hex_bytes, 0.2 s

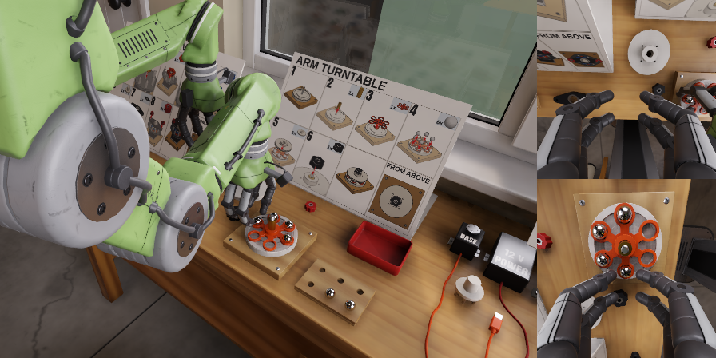R -14 552 597, 0 100 0, -59 0 -81, 26, tips 19 -21 147, 18 21 146, -18 21 147, -18 -21 147. L -114 463 711, 0 100 0, 81 0 -59, 35, tips 19 26 147, 18 -26 147, -18 -26 147, -18 25 147. Base. Camera 1389, 3 62 79, 100 -4 0

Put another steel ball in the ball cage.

80680F7567FF7FD757CB0800800800800800800800800800800800800800800800800800800B87800800800800800800800800800800800800800800800
